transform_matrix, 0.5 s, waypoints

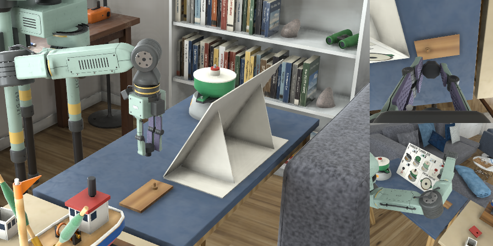R 677 -212 140, 1 0 -100, -16 -99 0, 33. Base. Camera 1509 -1378 862, -48 77 -42, 85 53 1
matrix: 0.987 -0.158 0.006 0.677 -0.158 -0.987 -0.002 -0.212 0.006 0.002 -1.000 0.140; gripper: 0.033
base: 0.000 0.000 0.000

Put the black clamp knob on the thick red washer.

matrix: 0.964 0.267 -0.001 0.640 0.267 -0.964 0.002 -0.033 0.000 -0.002 -1.000 0.212; gripper: 0.000
